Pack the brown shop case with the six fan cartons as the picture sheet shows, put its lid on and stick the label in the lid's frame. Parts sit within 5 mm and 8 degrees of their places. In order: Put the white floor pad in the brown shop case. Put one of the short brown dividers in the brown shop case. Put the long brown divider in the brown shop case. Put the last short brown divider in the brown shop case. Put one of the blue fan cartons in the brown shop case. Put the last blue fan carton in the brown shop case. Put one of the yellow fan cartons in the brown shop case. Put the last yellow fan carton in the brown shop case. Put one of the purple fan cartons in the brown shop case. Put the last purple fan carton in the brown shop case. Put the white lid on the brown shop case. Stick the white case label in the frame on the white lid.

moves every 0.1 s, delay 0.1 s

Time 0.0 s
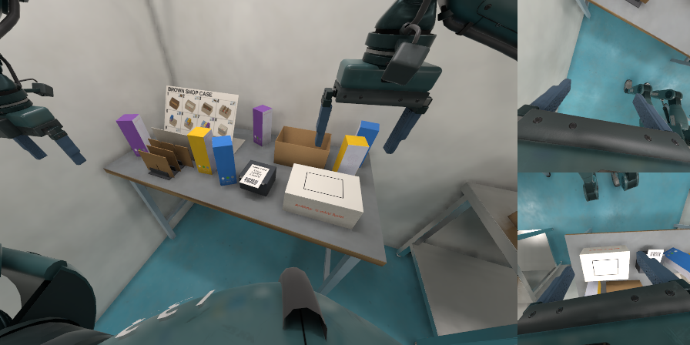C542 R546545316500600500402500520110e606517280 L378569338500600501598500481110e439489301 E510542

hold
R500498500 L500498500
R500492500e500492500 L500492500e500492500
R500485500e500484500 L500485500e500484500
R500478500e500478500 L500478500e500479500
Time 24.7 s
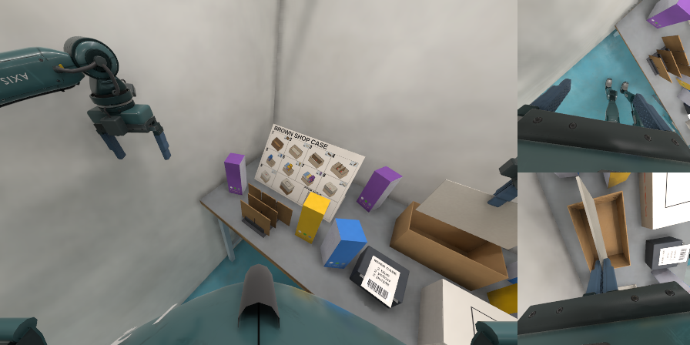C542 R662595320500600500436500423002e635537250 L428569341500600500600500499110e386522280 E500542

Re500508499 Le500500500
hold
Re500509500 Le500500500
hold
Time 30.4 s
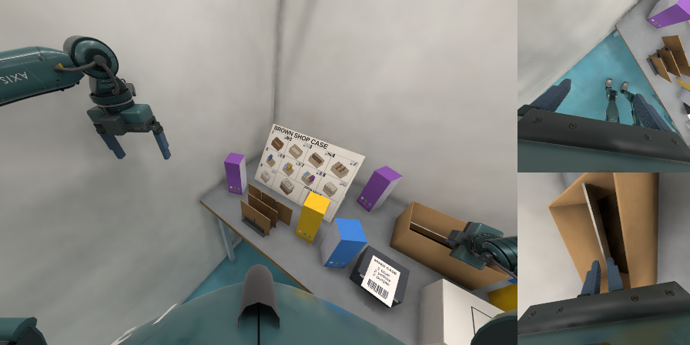C542 R658633315542575551452566443013e623581214 L428569341500600500600500499110e386522280 E500542

R495462493e505486491
R497466496e502494495
R499482498e493511499
Re486524503
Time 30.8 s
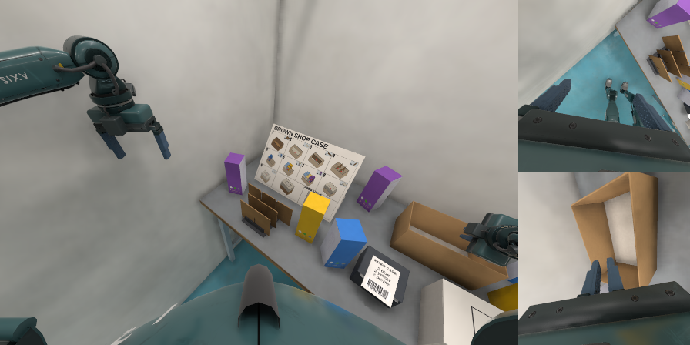C542 R656619312542575551452566443013e624578209 L428569341500600500600500499110e386522280 E500542

Re483526505
R499501500499499499517e483525506
R481498506497490499500e493512505
R457494514494478500500e506494504
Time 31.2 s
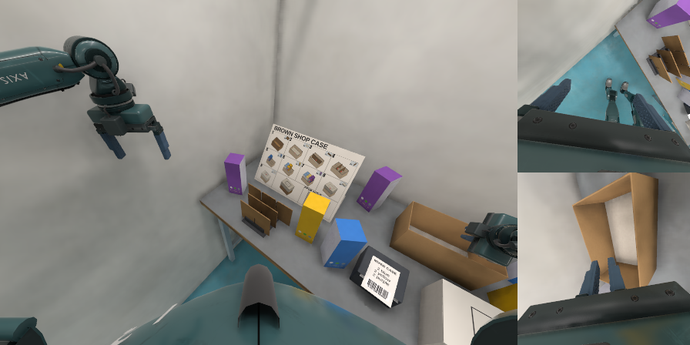C542 R655619312541575551453566441021e617588211 L428569342500600500600500499110e386522280 E500542

R444491518492470500500e515483506
R441491518492468500500e518479511
R440492518492467500500e520477517
R441492518492468500500e521475523
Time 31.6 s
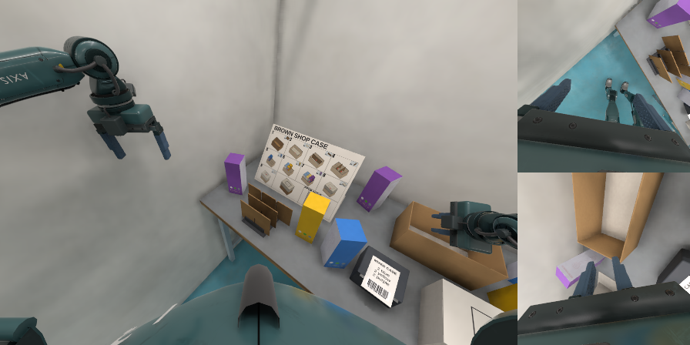C542 R632616320518581555483558420030e622583214 L428569341500600500600500499110e386522280 E500542

R441492517492468500500e521473530
R440491516492467500500
R445492514492470500500
R453493511493474501500
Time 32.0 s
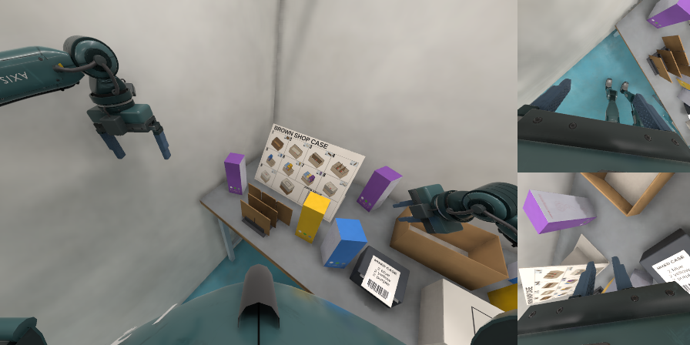C542 R608612327494587548523548415030e630572226 L428569341500600500600500499110e386522280 E500542

R458493510494476501500e497504535
R456493511494475500500e487523539
R452493512494473500500e480528546
R449495513494471499500
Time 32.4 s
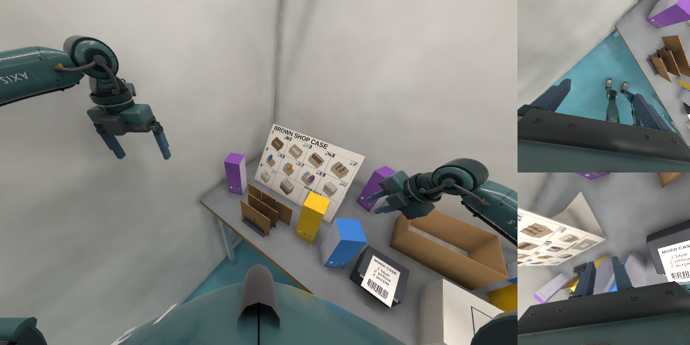C542 R589610332479591535552540425030e630571242 L428569342500600500600500499110e385522280 E500542

R446497514494469497500
R445499515495468495500
R446500515496467494500
R446501514497467493500
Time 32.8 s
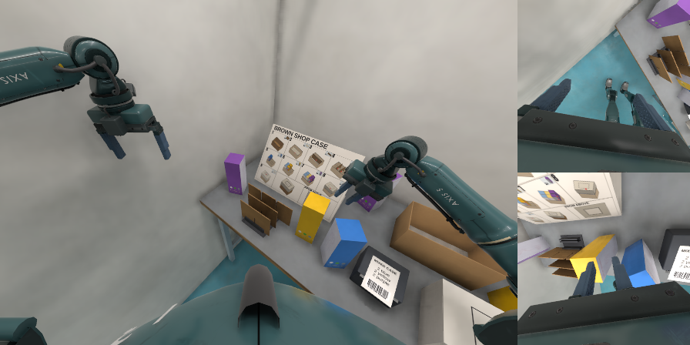C542 R566609338473595515583531453030e619580265 L428569341500600500600500499110e386522280 E500542

R446501515499468493500
R447501515500468493500
R447502515500468493500e458486542
R447505516501468493500e457483538
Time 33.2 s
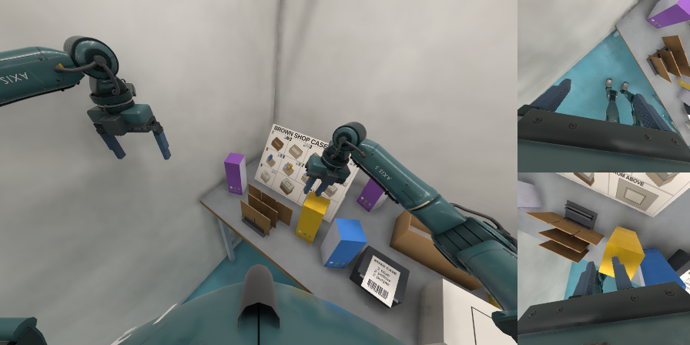C542 R544609344479598500598521497030e601580285 L428569341500600500600500499110e386522280 E500542

R448508517502469493500e453486532
R449512517504469494500e450491525
R449515517504469494500
R449517517504469495500
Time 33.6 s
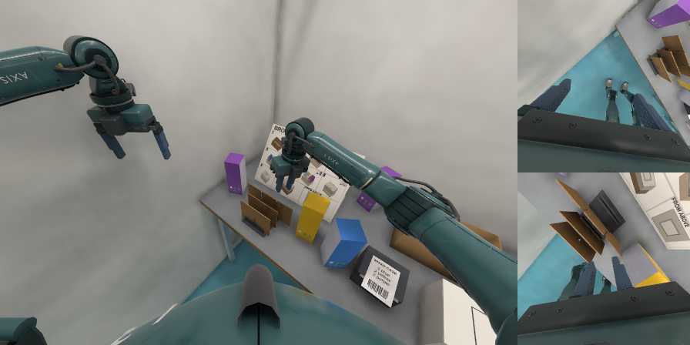C542 R522613351491599496590510542030e581574300 L428569341500600500600500499110e386522280 E500542

R450517517505470495500
R459514513504476496500
R472509509503484497500
R486505505502492499500
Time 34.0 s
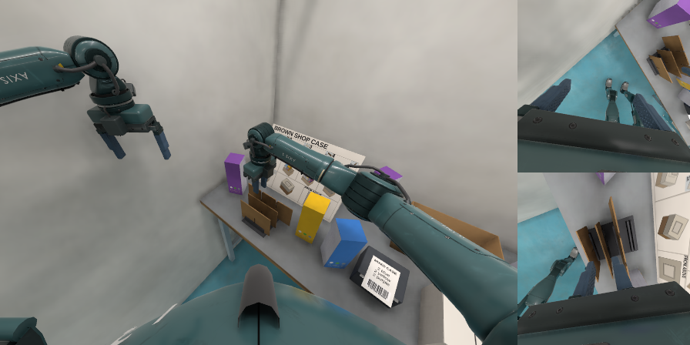C542 R504619358500600499568501573030e559568306 L428569341500600500600500499110e386522280 E500542

R495502502501497500500
hold
hold
R502519501500500501500
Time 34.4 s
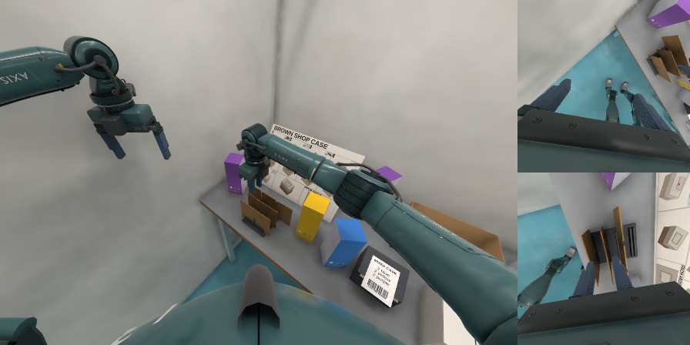C542 R501620359501600500564500577030e554567306 L428569341500600500600500499110e386522280 E500542

R504537501
R504542500
R501534500
R500526500
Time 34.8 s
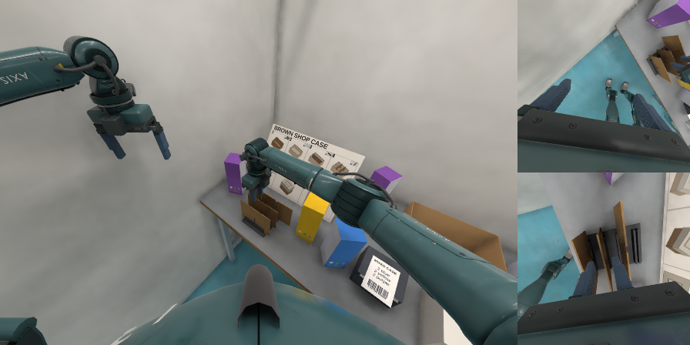C542 R503633359500600500564500577030e553571304 L428569341500600500600500499110e385522280 E500542

R499520500
R500511501
hold
R500500500
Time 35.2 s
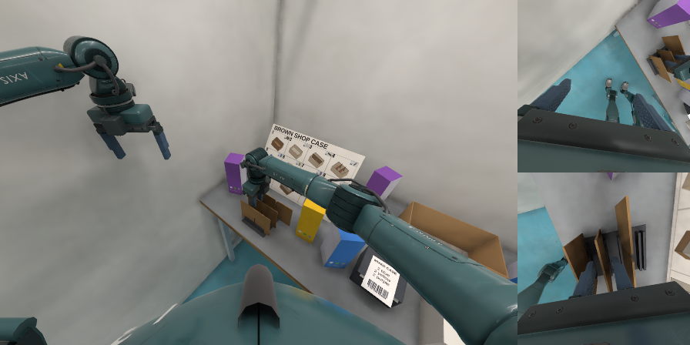C542 R503640359500600500564500577030e551574303 L428569341500600500600500499110e386522280 E500542

hold
R500500500500500500470
hold
hold
hold
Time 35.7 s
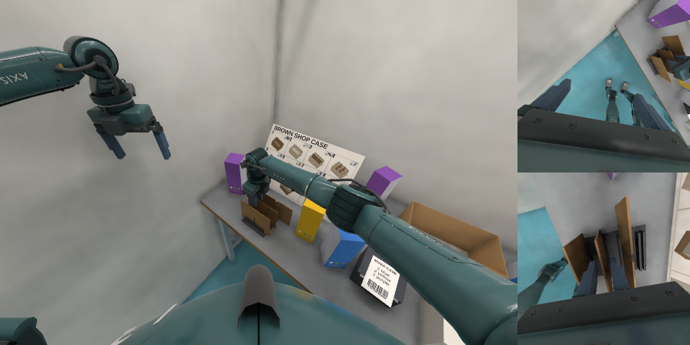C542 R503640359500600500564500577018e551574303 L428569341500600500600500499110e386522280 E500542

hold
hold
R500496500
R501477500
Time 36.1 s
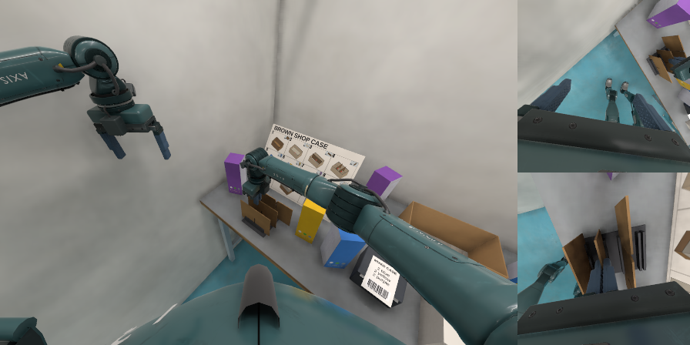C542 R503640359500600500564500577002e551574303 L428569341500600500600500499110e386522280 E500542

R502457499
R506446497
R510446495e519486506
R513447493
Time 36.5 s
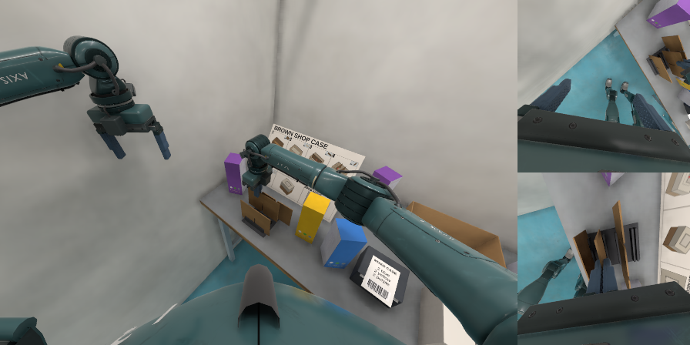C542 R504625359500600501564500577002e557570305 L428569341500600500600500499110e386522280 E500542

R515448492
R516448492e521477506
R517449491e524467507
R524455487500499499500e533464504
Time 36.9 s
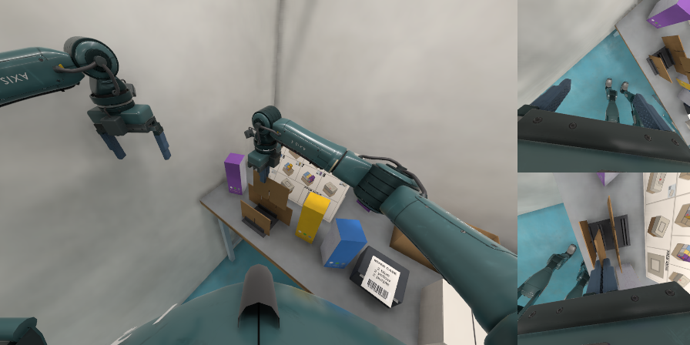C542 R509603356499600500564500577002e566563307 L428569341500600500600500499110e385522280 E500542

R532462483e541465499
R541475478e550467492
R546485475e552475486
R548491474e551490480
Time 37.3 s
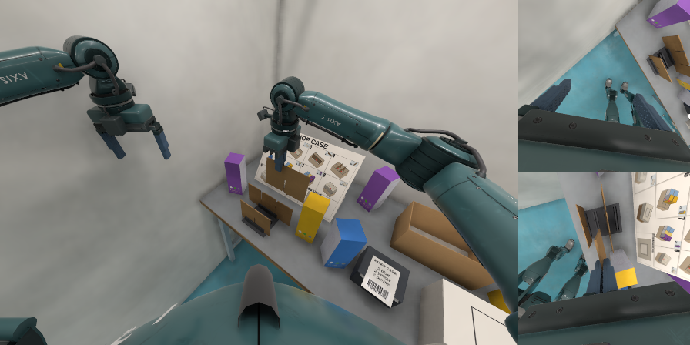C542 R522587349500600501563499577002e583548307 L428569341500600500600500499110e386522280 E500542

R548493474e547495477
R549493474e546489473 Le500501500
R549493474e545488469
R548493474e542493466
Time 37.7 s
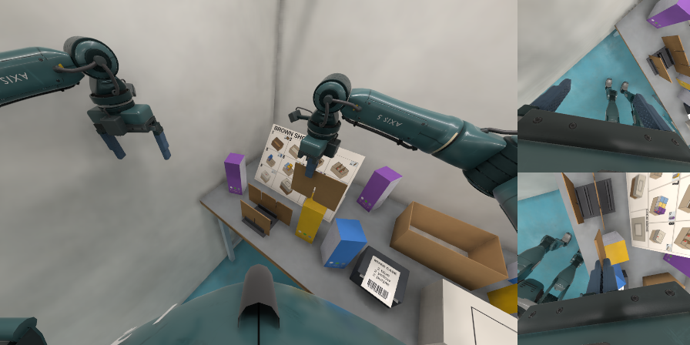C542 R542583337500600501564499577002e604543297 L428569341500600500600500499110e385522280 E500542

R548493474
R549492475499500499500
R549492475
R548493475
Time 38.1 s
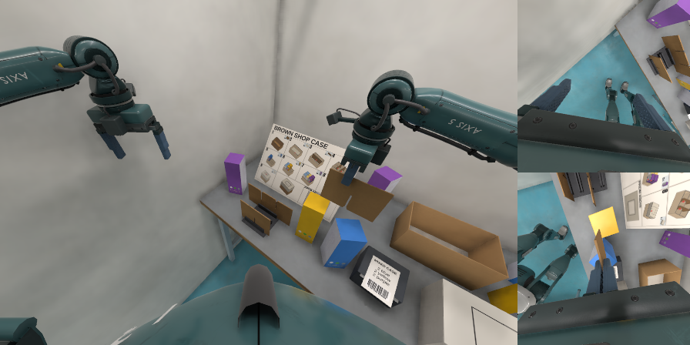C542 R562580326500600501564500577002e620541281 L428569341500600500600500499110e386522280 E500542

R545494476
R528496485
R510498494
hold
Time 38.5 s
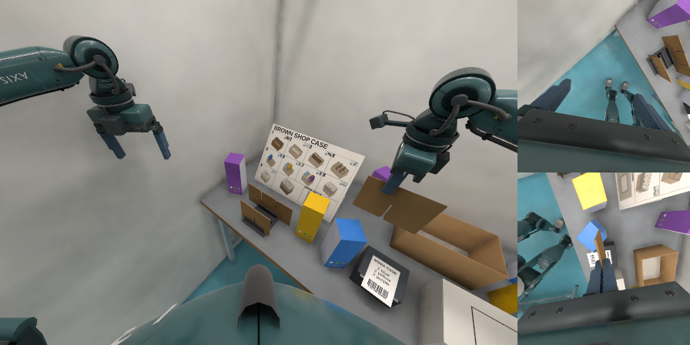C542 R579577317500600500564500577002e630541265 L428569342500600500600500499110e385522281 E500542

hold
B500499499
B500496493
B501489481
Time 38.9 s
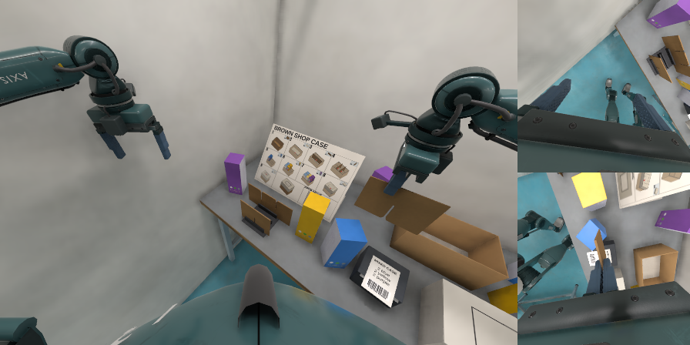C542 R580577317500600500564500577002e630541265 L428569341500600500600500499110e386522280 E500542

B503482467
B504475455
B504470447
B504467443
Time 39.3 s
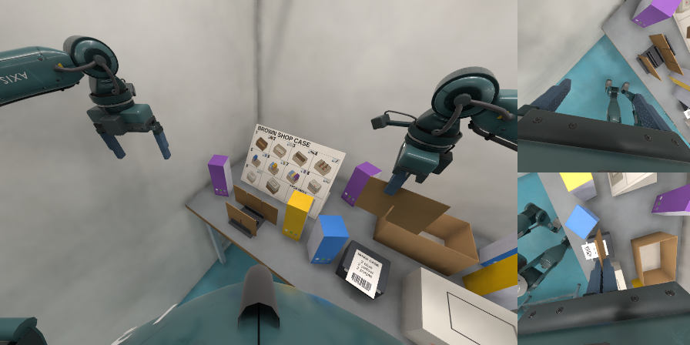C542 R580577317500600500564500577002e631541265 L428569341500600500600500499110e386522280 E500542

B504467442
B503468444
R500500500 B503472451
B503477460
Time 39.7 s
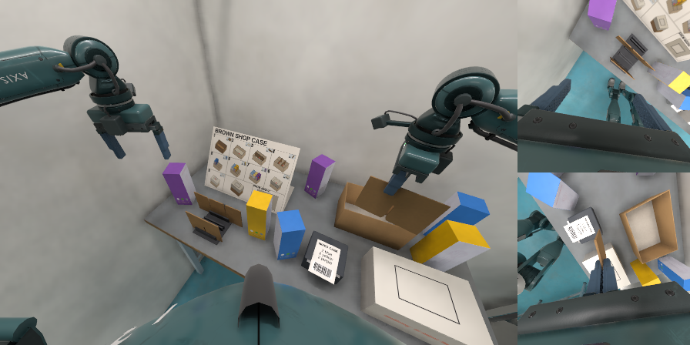C542 R579577317500600500564500577002e630541264 L428569341500600500600500499110e385522280 E500542

B502485472
B501493486
B502496491
B505491483
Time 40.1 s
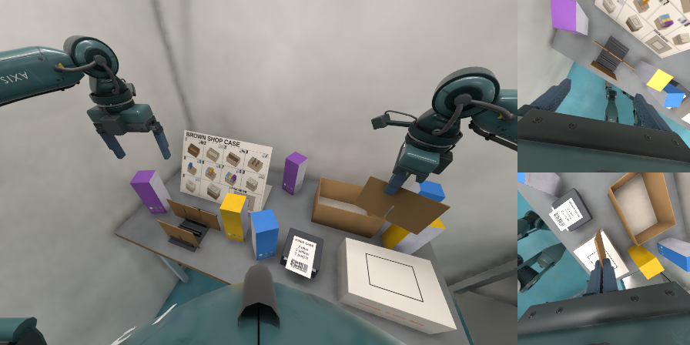C542 R579577317500600500564500577002e630541264 L428569341500600500600500499110e385522280 E500542

B510483466
B514475451
B516469441
B517466437
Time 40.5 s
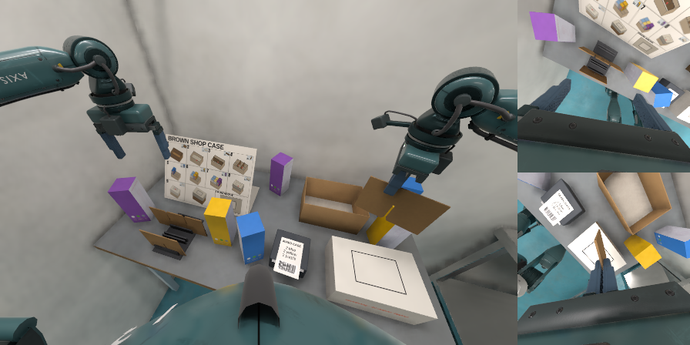C542 R580577317500600500564500577002e631541265 L428569342500600500600500499110e386522280 E500542

B517467437
B516470442
B513475451
B510482465
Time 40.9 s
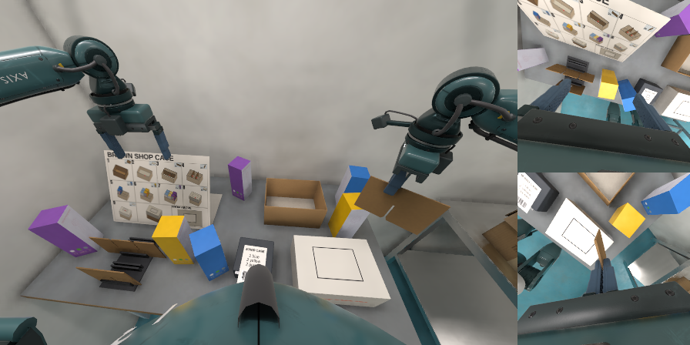C542 R580577317500600500564500577002e630541264 L428569341500600500600500499110e385522280 E500542

B505491482
hold
hold
hold
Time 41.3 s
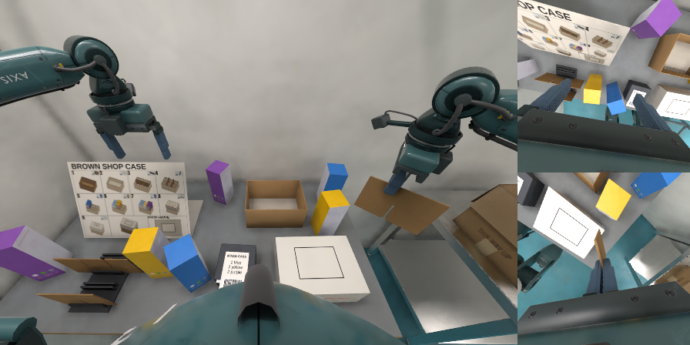C542 R579577317500600500564500577002e630541264 L428569341500600500600500499110e385522280 E500542

hold
hold
hold
hold
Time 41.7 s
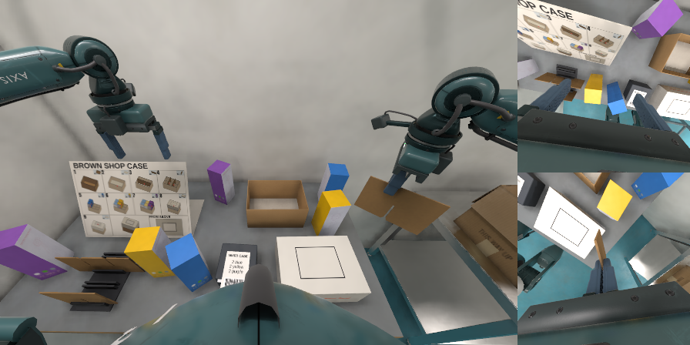C542 R580577317500600500564500577002e630541265 L428569341500600500600500499110e385522280 E500542

L493513487501485500460
L485525474501470501460
L481531467501463501460
L481531467501463501460
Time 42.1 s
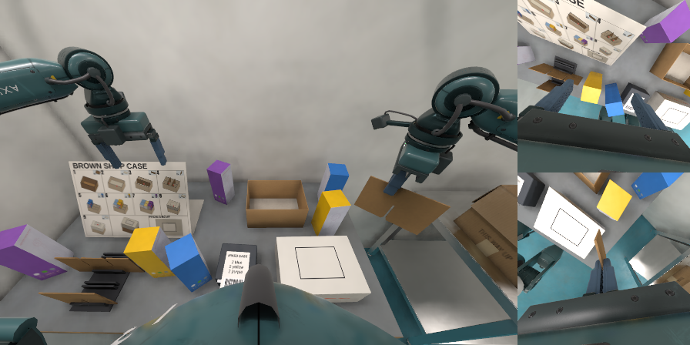C542 R580577317500600500564500577002e630541265 L425574336499600500598501520098e381525275 E500542

L482531468501463501460
L483530468501463501460
L482531468501462501460
L482531468501462501500
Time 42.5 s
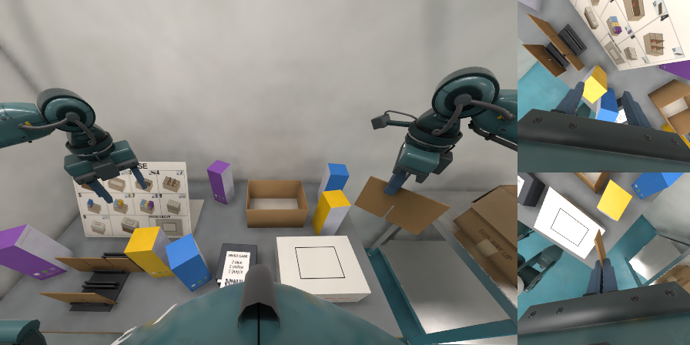C542 R580577317500600500564500577002e630541265 L417587323497600501574501568062e373532262 E500542

L482530468501463501500
L482531468501464501500
L484536471501467500500
L487540477501473500500
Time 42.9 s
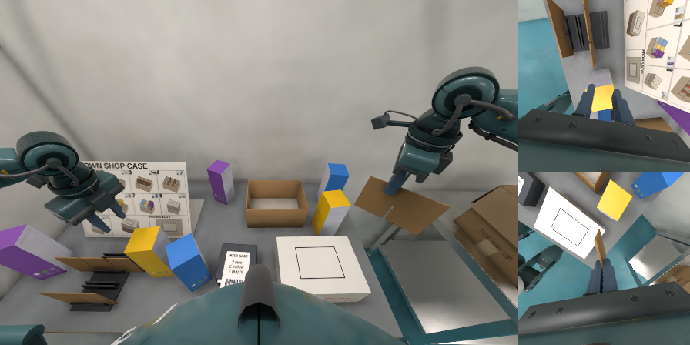C542 R580577317500600500564500577002e630541265 L409600309495600501528501596031e369539248 E500542

L493535487500484500500
L498525495
L500512500
L500504500
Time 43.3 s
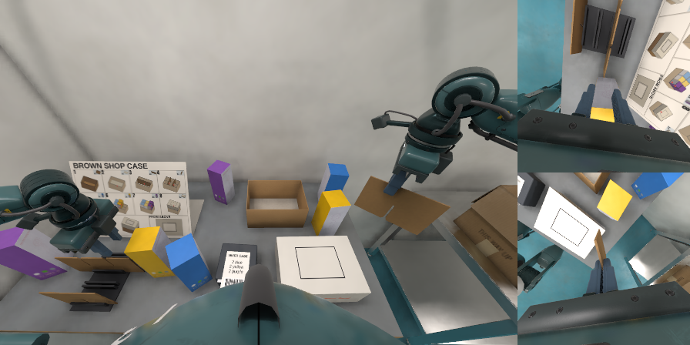C542 R580577317500600500564500577002e630541265 L406615303495600500502500600031e368542242 E500542

hold
hold
L491511488
L483524477
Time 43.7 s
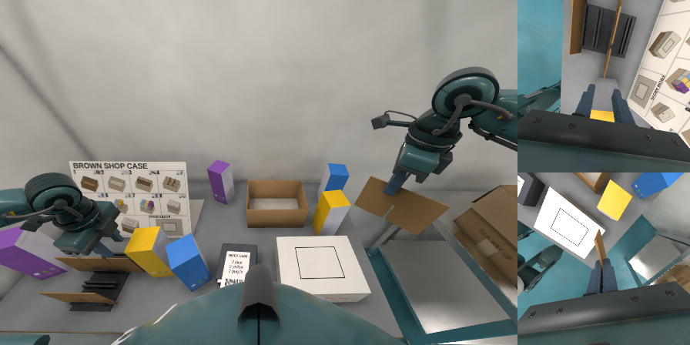C542 R580577317500600500564500577002e630541265 L405616303495600500502500600031e368542243 E500542

L481531473
L485531479
L492531489
L498530496
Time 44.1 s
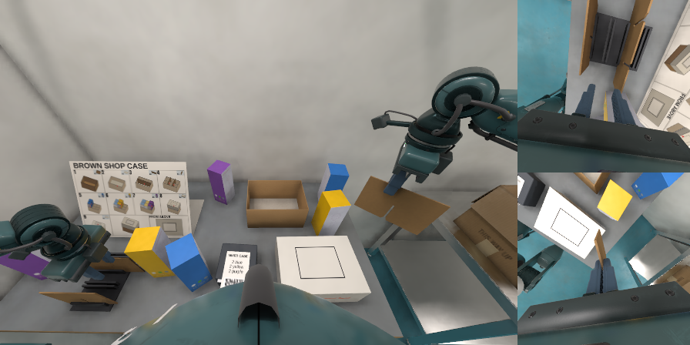C542 R580577317500600500564500577002e630541265 L398629293495600500502500600031e367543234 E500542

L500526499
L500520500
L500511500
hold
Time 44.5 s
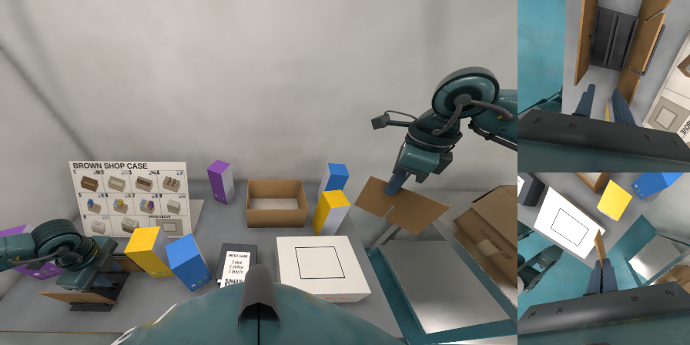C542 R580577317500600500564500577002e630541265 L398639293495600500502500600031e368544238 E500542

hold
hold
L500481500
L500462500
L501453500
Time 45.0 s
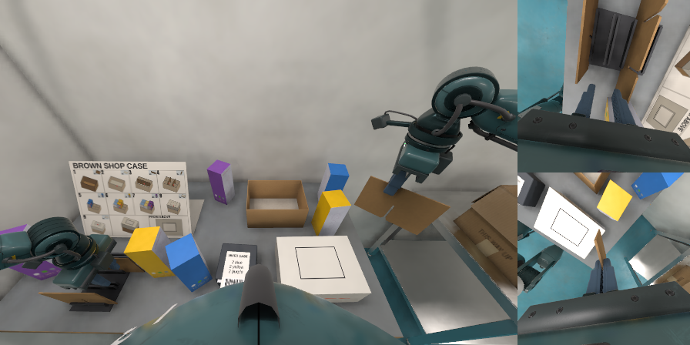C542 R580577317500600500564500577002e630541264 L398634293495600500502500600031e368544237 E500542

L502456500
L508465500
L514476500
L511487499
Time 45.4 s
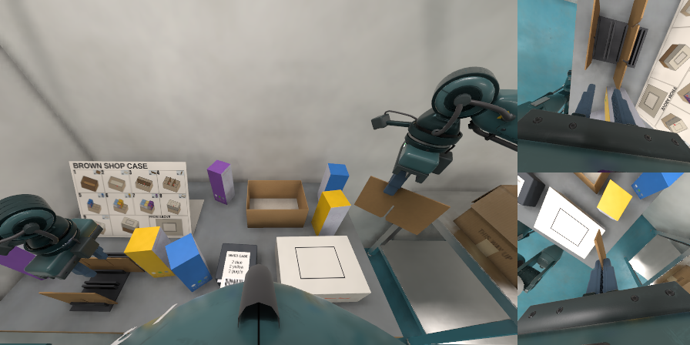C542 R580577317500600500564500577002e630541265 L400618292495600500502500600031e367543229 E500542

hold
L501500500
hold
L500502503
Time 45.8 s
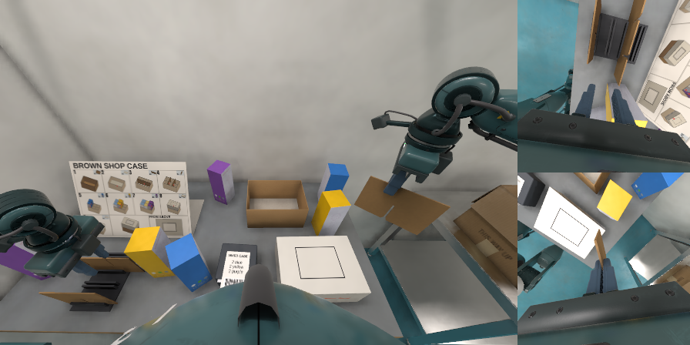C542 R580577317500600500564500577002e630541265 L402616292495600500502500600031e367543230 E500542

L497513514
L494525524500499500500
L494532526
L495533521
